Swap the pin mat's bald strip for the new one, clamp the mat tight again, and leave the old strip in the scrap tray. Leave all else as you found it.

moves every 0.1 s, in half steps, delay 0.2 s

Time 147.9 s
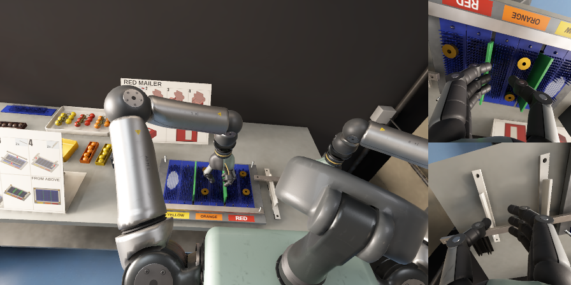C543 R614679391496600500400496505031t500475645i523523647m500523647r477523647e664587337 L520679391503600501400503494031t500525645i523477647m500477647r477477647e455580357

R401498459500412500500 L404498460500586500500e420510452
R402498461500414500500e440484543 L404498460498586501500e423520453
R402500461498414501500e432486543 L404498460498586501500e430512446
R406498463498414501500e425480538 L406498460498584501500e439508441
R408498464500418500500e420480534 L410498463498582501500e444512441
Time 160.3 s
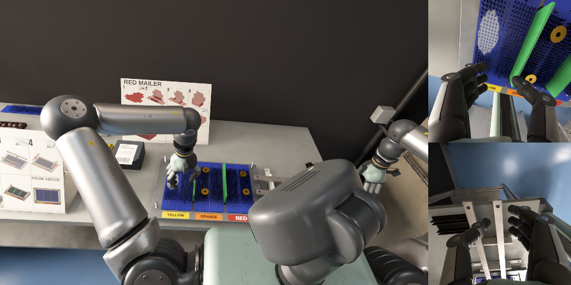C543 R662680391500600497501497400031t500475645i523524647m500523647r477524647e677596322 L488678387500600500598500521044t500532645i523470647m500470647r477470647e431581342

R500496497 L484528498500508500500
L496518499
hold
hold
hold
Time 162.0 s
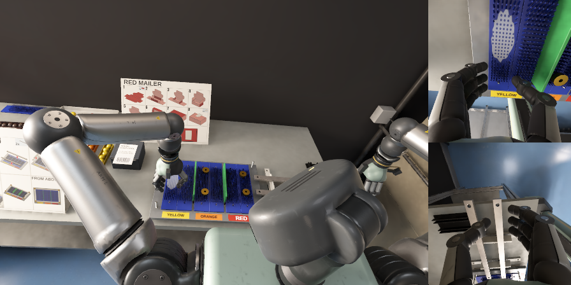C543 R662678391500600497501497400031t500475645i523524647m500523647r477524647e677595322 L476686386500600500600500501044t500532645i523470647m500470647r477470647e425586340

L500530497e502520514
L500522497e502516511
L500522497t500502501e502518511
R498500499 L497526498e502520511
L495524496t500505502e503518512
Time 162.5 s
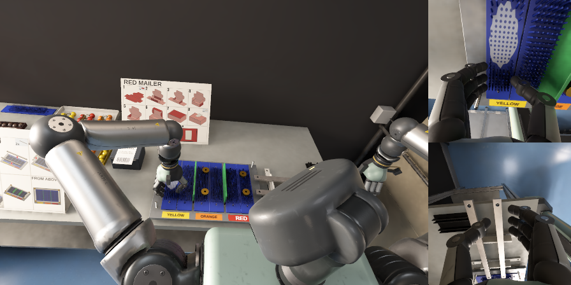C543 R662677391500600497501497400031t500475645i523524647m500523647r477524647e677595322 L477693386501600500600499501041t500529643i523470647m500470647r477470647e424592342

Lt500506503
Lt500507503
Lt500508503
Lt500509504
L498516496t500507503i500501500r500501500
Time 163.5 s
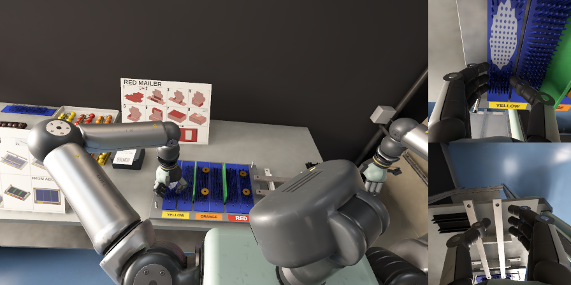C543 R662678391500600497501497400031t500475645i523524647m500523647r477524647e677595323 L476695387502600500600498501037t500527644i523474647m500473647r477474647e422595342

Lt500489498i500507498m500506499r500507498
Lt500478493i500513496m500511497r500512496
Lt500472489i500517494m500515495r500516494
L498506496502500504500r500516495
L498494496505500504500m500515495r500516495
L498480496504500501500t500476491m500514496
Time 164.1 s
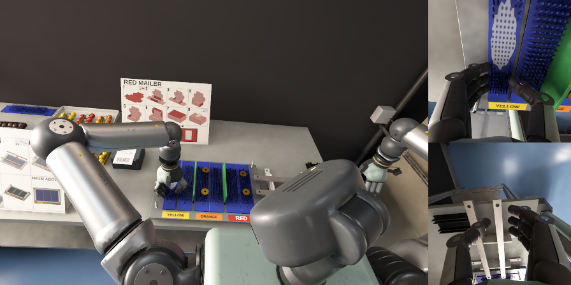C543 R662678391500600497501497400031t500475645i523524647m500523647r477524647e677595323 L477695387501600500600499501030t500524643i523477647m500476646r477476646e423595343

L498468499504500501500i500515495
L498460499504500501500
L498462496
L500476497i500514495r500513496
L500490500t500481493i500510497m500511497r500511497
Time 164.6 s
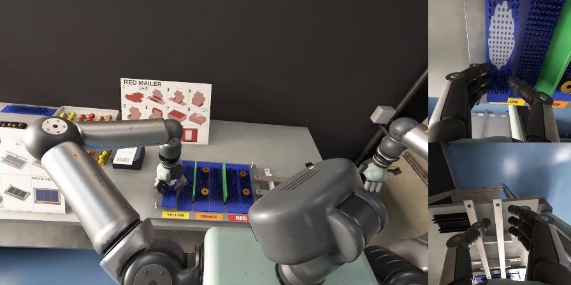C543 R662678391500600497501497400031t500475645i523524647m500523647r477524647e677595322 L477689386500600504600500501030t500524643i523478646m500477646r477477646e422592341

Lt500479492i500511497m500514496r500513496
L498498499t500476490i500512496m500516495r500516495
R500498497 Lt500474489i500513496m500518495r500517495
L498486496
L500470497
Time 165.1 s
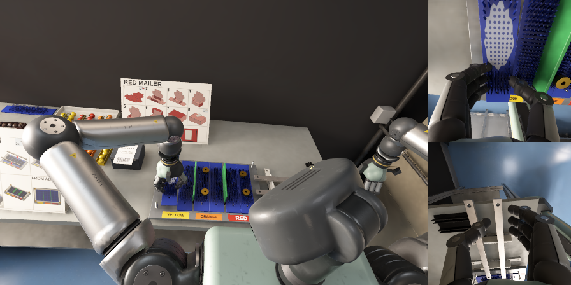C543 R662678392500600497501497400031t500475645i523524647m500523647r477524647e677595322 L477687387500600504600500501034t500525644i523478646m500474647r477475647e422591340

L503454500502492501500m500518494
L510446503500484500500
L527458507500466500500e526474512
L542476514500442500500e542480531
L556490519498424499500e552488543
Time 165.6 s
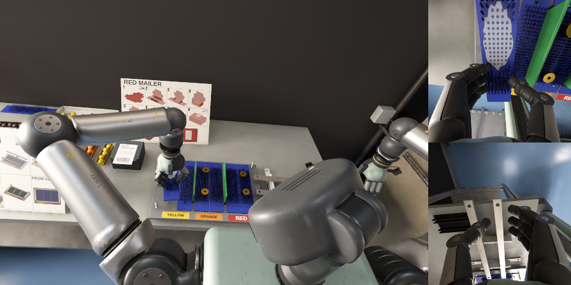C543 R662678391500600497501497400031t500475645i523524647m500523647r477524647e677595322 L478677387500600504599500510036t500526644i523478646m500473647r477475647e423587338

L565498520498414499500e564478545
L566498521500410500500e567480544
L566498521500408500500e561496545
L567500520500406497500e557508544
L565498520500408497500i500511497m500521494e561494532
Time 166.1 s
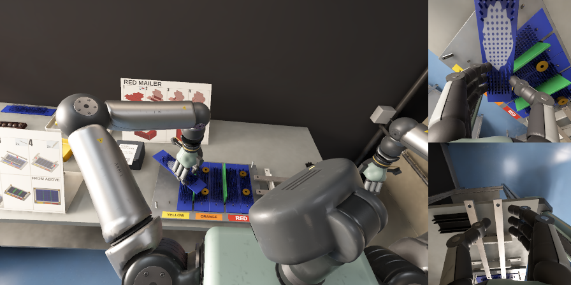C543 R662678392500600497501497400031t500475645i523524647m500523647r477524647e677595322 L495675393498600501565500576037t500527644i523478646m500472647r477474647e437582348

L560498519501414498500e557492527
L551498515501428498500e544504525
L537498510501446498500
L522498507501464498500
L510498503501480498500
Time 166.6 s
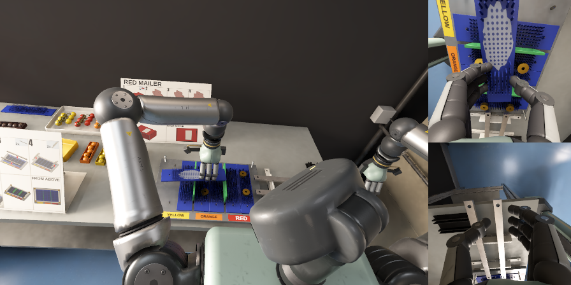C543 R662678391500600497501497400031t500475645i523524647m500523647r477524647e677595322 L512675398500600499493500600038t500527644i523478647m500471647r477474647e452582357

hold
hold
hold
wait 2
B500503499
B500508498
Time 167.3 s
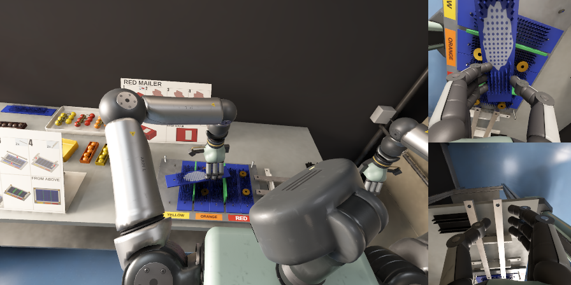C543 R662678391500600497501497400031t500475645i523524647m500523647r477524647e677595322 L514675399500600500480500598038t500527644i523478647m500471647r477474647e454583359

B501514497
B501519496
B501524495
B501529494
B501533493
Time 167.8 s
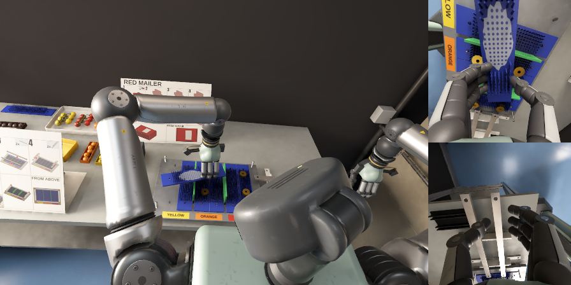C543 R658678391500600497500497400031t500475645i523524647m500523647r477524647e672595321 L510675399500600500481500598038t500527644i523478647m500471647r477474647e449583360

B502538492
B502542491
B502545490
B502550489
B503554489
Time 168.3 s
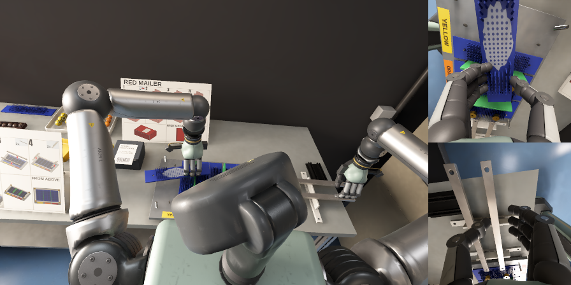C543 R642678388500600497497497400031t500475645i523524647m500523647r477524647e654595319 L495675401500600500484500599038t500527644i523478647m500471647r477474647e433583363

B503558488
B503560487
B503563486
B503565486
B503567485
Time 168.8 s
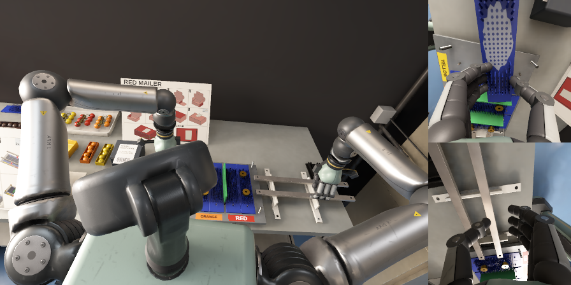C543 R617678385500600497493497400031t500475645i523524647m500523647r477524647e626595315 L470675405500600500488500599038t500527644i523478647m500471647r477474647e407583370

Lt500471488i500510497m500522493r500519494 B503569485
B504571485
B504572484
B504574484
B504574484
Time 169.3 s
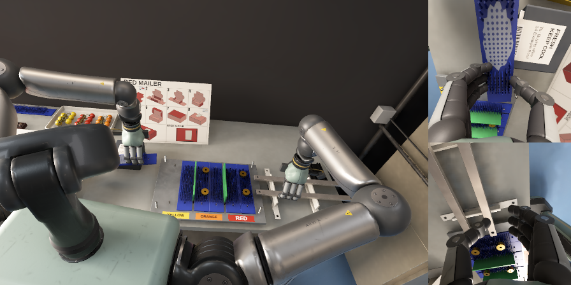C543 R582678383499600497486497401031t500475645i523524647m500523647r477524647e591595312 L437675412500600500494500600038t500527644i523478647m500471647r477474647e375583380

B504572484
B504574484
B503573484
B503572485
B504571485
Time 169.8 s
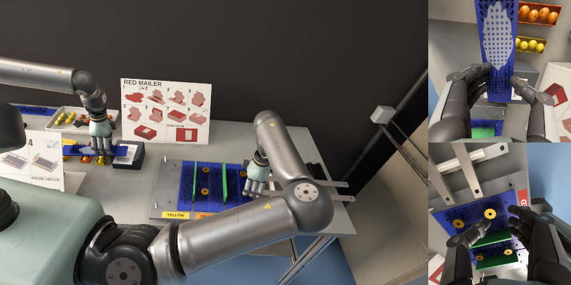C543 R549678383499600497480497402031t500475645i523524647m500523647r477524647e552595312 L406675421500600500501500600038t500527644i523478647m500471647r477474647e342583393

B504567485
B503566485
B503563487
B503560487
B503557487
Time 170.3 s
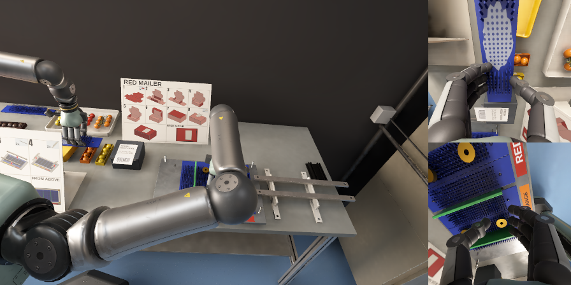C543 R517678385499600497475497403031t500475645i523524647m500523647r477524647e516595314 L376675431500600500506500600038t500527644i523478647m500471647r477474647e311583406

B502555488
Li500509498 B502552489
B502547490
B502543491
B502539492
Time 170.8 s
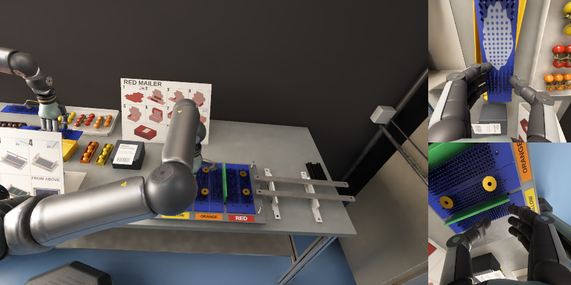C543 R494678387499600497471497404031t500475645i523524647m500523647r477524647e487595316 L355675439500600500511500599038t500527644i523478647m500471647r477473647e286583419

B502534492
B502529493
L501498498 B501525495
B500520496
B500515497
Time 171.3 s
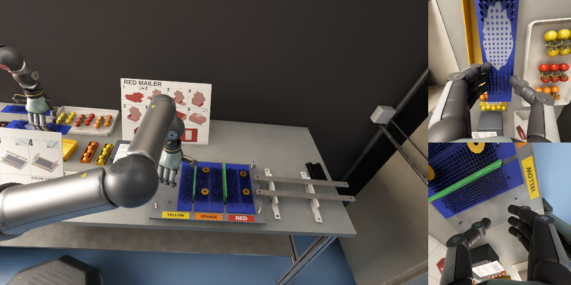C543 R476678390499600497467497406031t500475645i523524647m500523647r477524647e468595319 L339675446500600500514500599038t500527644i523478647m500471647r477473647e270583428

B501510498
hold
hold
hold
hold
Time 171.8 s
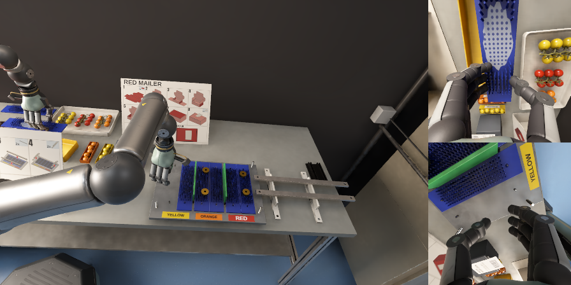C543 R470678391499600497467497406031t500475645i523524647m500523647r477524647e461595320 L334675448501600500515500599038t500527644i523478647m500471647r477473647e265583431

hold
hold
hold
hold
hold
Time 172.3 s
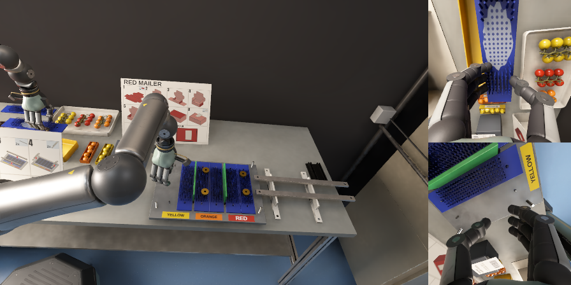C543 R471678391499600497467497406031t500475645i523524647m500523647r477524647e461595320 L335675448500600500515500599038t500527644i523478647m500471647r477473647e265583431

L499500481500504500500
L502504465500508500500
L503512453500512500500
L504524449499514502500
L504546466
L500566485500504500500
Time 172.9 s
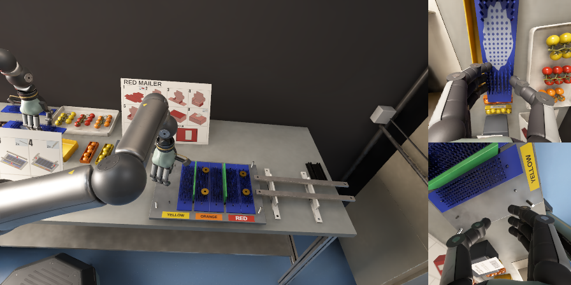C543 R471678391499600497467497406031t500475645i523524647m500523647r477524647e461595320 L336677442500600500520500598038t500527644i523478647m500471647r477473647e265583431

L497570497
L496564499e514532515
L497548497
L497534497
L497518497
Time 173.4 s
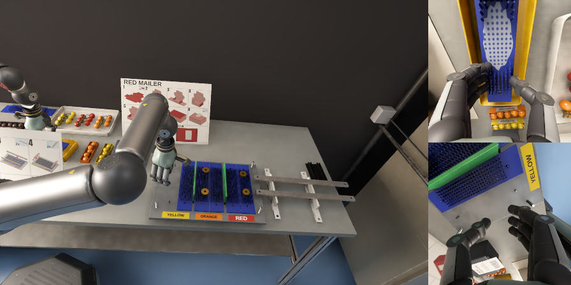C543 R471678391499600497467497406031t500475645i523524647m500523647r477524647e461595321 L336692438500600499525501597038t500527644i523478647m500471647r477473647e268591435

hold
L498498499
hold
L498498499
L498502499
L496508499
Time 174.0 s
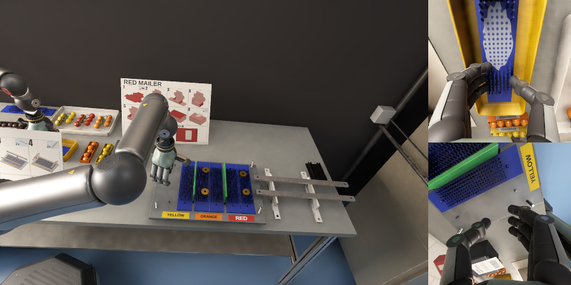C543 R471678391499600497467497406031t500475645i523524647m500523647r477524647e461595320 L336698437500600500524500597038t500527644i523478647m500471647r477473647e269594436

L496510499
L498508499
L498498499
hold
hold
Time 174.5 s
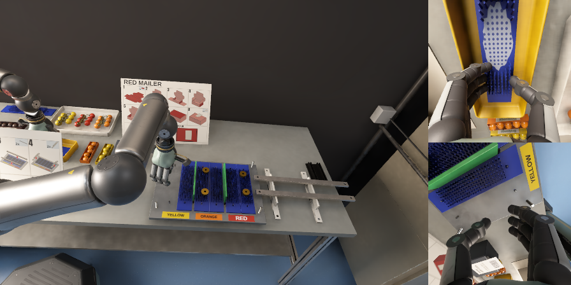C543 R471678390499600497467497406031t500475645i523524647m500523647r477524647e461595320 L336700438500600500524500597038t500527644i523478647m500471647r477473647e269595437

L497498497
hold
hold
L498500499500498500500t500479493i500506499m500516496r500514496
Lt500494498i500502499m500505499r500504499
L498498499500498500500t500501500i500499500m500499500r500499500
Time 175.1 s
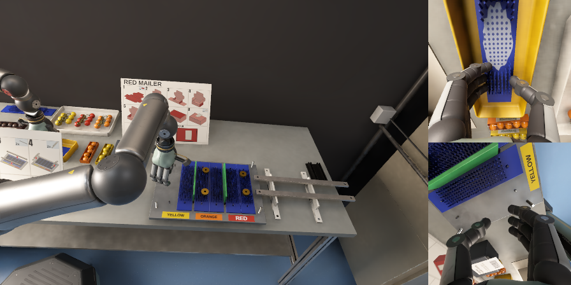C543 R471678391499600497467497406031t500475645i523524647m500523647r477524647e461595320 L336700437500600500524500597038t500527644i523478647m500471647r477473647e269595437

L499496498
L499480498t500501500i500499500
L499458498500502500500i500499500m500499500r500499500
L498430499t500503500i500496500m500497500r500497500
L496412499t500504500i500495500m500496500r500496500
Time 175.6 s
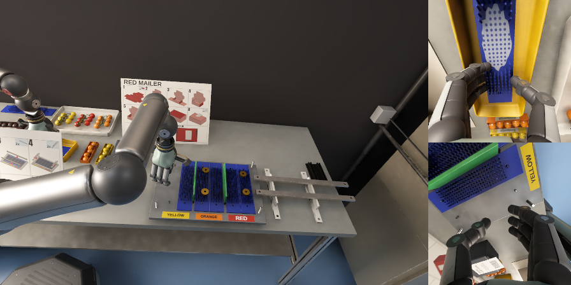C543 R471678391499600497467497406031t500475645i523524647m500523647r477524647e461595320 L337698437500600500523500597043t500529644i523477647m500469647r477472647e269594436

L491414504i500495500r500496500
L482436513500498500500t500502500i500495499m500500499r500498499e482464482
L461464534500496500500i500496499m500502499
L441486553500494500500t500500501
L427496564500492500500m500502500r500501500
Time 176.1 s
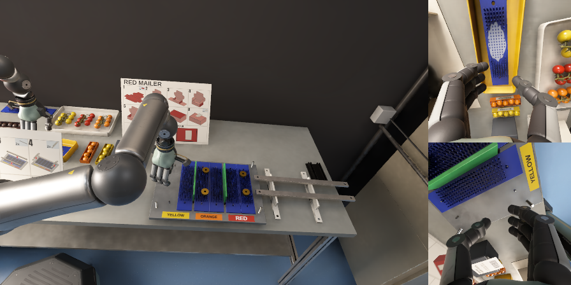C543 R471678390499600497467497406031t500475645i523524647m500523647r477524647e461595320 L335678439500600500524500597049t500533644i523471647m500466647r477468647e264584432

L421500571499492502500
L418500572499492502500
L421498571500492500500e459506492
L420498573502492501500e465504492
L418498572502492501500t500501500e473506494
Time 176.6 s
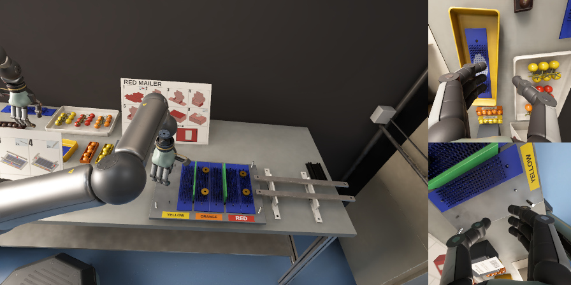C543 R471678391499600497467497406031t500475645i523524647m500523647r477524647e461595320 L316677457500600499517501599047t500533645i523468646m500468646r477469647e249585430

L418500572500492500500
L418500572500492500500
L418500572502492501500
L421500571502492501500
L421498571502492501500
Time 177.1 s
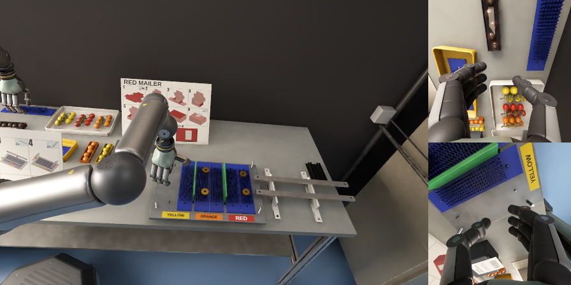C543 R471678391499600497467497406031t500475645i523524647m500523647r477524647e461595320 L297677475500600499510501599047t500533645i523468646m500469647r477469647e241587429

L421498571502492501500
L423500569502492501500e532510518
L431504563501494502500
L452520544502496501500
L472540523502496501500
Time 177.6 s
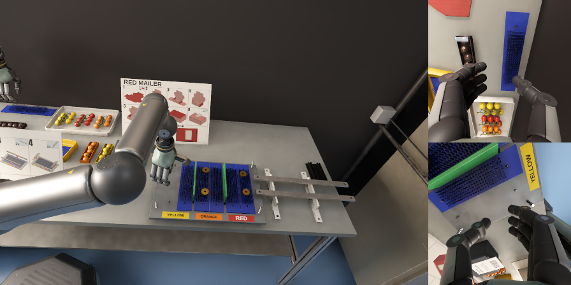C543 R471678391499600497467497406031t500475645i523524647m500523647r477524647e461595320 L273677498500600499502501600047t500533645i523468646m500469647r477469647e243591431

L485546508
L493538502
L498524501t500501500
hold
hold
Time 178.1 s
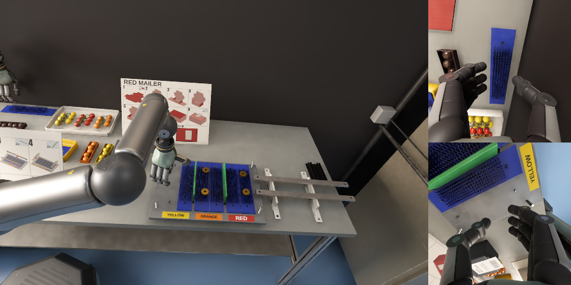C543 R471678390499600497467497406031t500475645i523524647m500523647r477524647e461595320 L265685504500600501499499600046t500532645i523468646m500469647r477469647e245597434

Lt500502500
L502502501t500503500i500499500m500499500r500499500
L504516501t500506500i500497500m500496500r500496500
L508534500t500507500e516530515
L510548503t500508499e518540518
L509554505496500499500t500507499m500499500
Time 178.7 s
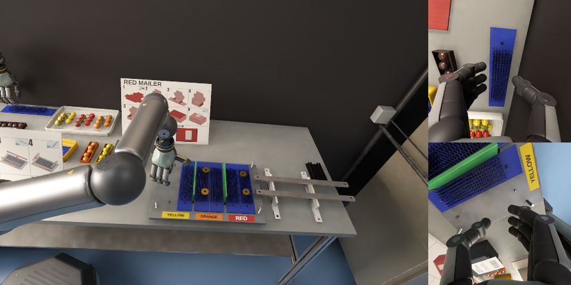C543 R471678390499600497467497406031t500475645i523524647m500523647r477524647e461595321 L266688504500600502499498600047t500533645i523468646m500468647r477468647e244598434

L505546506t500507499
L502538507
L500522506
hold
hold
